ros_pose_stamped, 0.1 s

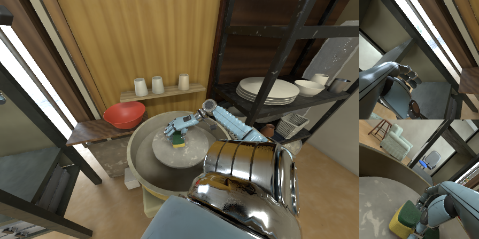R 289 -467 93, 6 0 -100, 80 60 5, 50, tips 16 51 128, 25 118 127, 6 117 127, -11 113 123, -28 115 106. L 600 -101 453, 0 0 -100, -100 0 0, 108, tips 16 -23 126, 25 -155 127, 6 -155 127, -11 -156 122, -28 -156 103. Camera 70 -77 579, 36 -70 -62, -89 -46 0
right_pose: {position: {x: 0.2888, y: -0.4665, z: 0.0928}, orientation: {x: 0.447, y: 0.894, z: 0.013, w: 0.029}}
right_gripper: {position: 0.0504}
right_thumb: {thumb_x: 0.0164, thumb_y: 0.0506, thumb_z: 0.1279}
right_index: {index_x: 0.0253, index_y: 0.1180, index_z: 0.1273}
right_middle: {middle_x: 0.0063, middle_y: 0.1171, middle_z: 0.1273}
right_ring: {ring_x: -0.0112, ring_y: 0.1130, ring_z: 0.1226}
right_little: {little_x: -0.0280, little_y: 0.1145, little_z: 0.1062}
left_pose: {position: {x: 0.5995, y: -0.1009, z: 0.4532}, orientation: {x: -0.708, y: 0.707, z: 0.000, w: 0.000}}
left_gripper: {position: 0.1080}
left_thumb: {thumb_x: 0.0161, thumb_y: -0.0229, thumb_z: 0.1263}
left_index: {index_x: 0.0249, index_y: -0.1552, index_z: 0.1273}
left_middle: {middle_x: 0.0065, middle_y: -0.1551, middle_z: 0.1273}
left_ring: {ring_x: -0.0114, ring_y: -0.1559, ring_z: 0.1224}
left_little: {little_x: -0.0280, little_y: -0.1557, little_z: 0.1031}

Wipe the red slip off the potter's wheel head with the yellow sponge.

right_pose: {position: {x: 0.2943, y: -0.4641, z: 0.0915}, orientation: {x: 0.447, y: 0.894, z: 0.014, w: 0.029}}
right_gripper: {position: 0.0470}
right_thumb: {thumb_x: 0.0156, thumb_y: 0.0535, thumb_z: 0.1279}
right_index: {index_x: 0.0252, index_y: 0.1166, index_z: 0.1273}
right_middle: {middle_x: 0.0063, middle_y: 0.1162, middle_z: 0.1271}
right_ring: {ring_x: -0.0112, ring_y: 0.1116, ring_z: 0.1226}
right_little: {little_x: -0.0279, little_y: 0.1144, little_z: 0.1062}
left_pose: {position: {x: 0.5998, y: -0.1012, z: 0.4530}, orientation: {x: -0.708, y: 0.707, z: 0.000, w: 0.000}}
